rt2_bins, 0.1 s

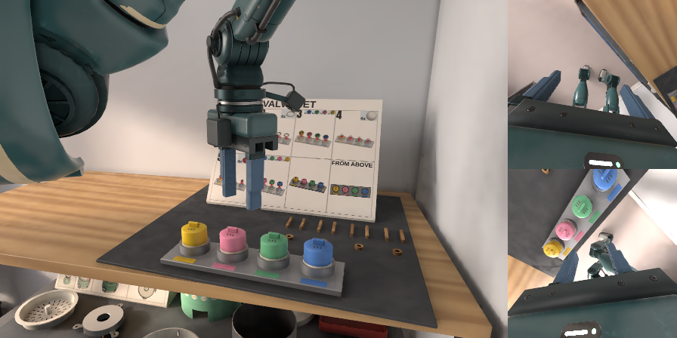R 201 -418 979, 0 1 -100, -94 -33 -1, 55. L 398 124 1057, 0 0 -100, 0 -100 0, 110. Base. Camera -245 -308 1141, 93 -27 -26, -28 -96 -1

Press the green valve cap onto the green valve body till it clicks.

1 128 128 128 128 128 128 129 128 128 128 128 128 128 0 128 128 128
